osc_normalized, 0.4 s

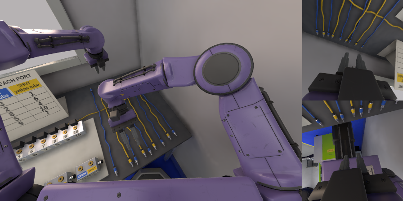R 248 62 1050, -71 -34 -62, 43 -90 0, 25. L 648 268 1090, 29 25 -92, -65 76 0, 25. Base. Camera 124 -2 1488, 60 -2 -80, -3 -100 0

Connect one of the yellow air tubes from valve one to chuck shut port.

[0.169, -0.048, -0.364, 0.054, -0.101, 0.037, 0.47, 0.270, 0.048, -0.448, 0.198, -0.286, -0.186, 0.46, 0.000, 0.000, 0.000]
